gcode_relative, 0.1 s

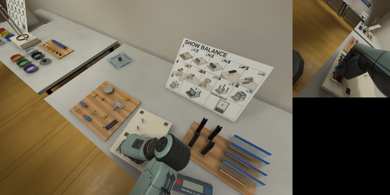R 387 222 69, 0 -1 -100, -39 92 -1, 0, tips 19 47 149, 23 61 150, 8 53 82, -14 50 73. Base. Camera 347 68 661, 34 50 -79, 80 -60 -3

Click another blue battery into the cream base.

G91 G1 X0.0 Y0.0 Z0.0 A0.0 B0.0 C0.0 S0.4
M100 (middle) 0.0 -0.1 1.3
M100 (ring) 0.0 -0.3 0.9
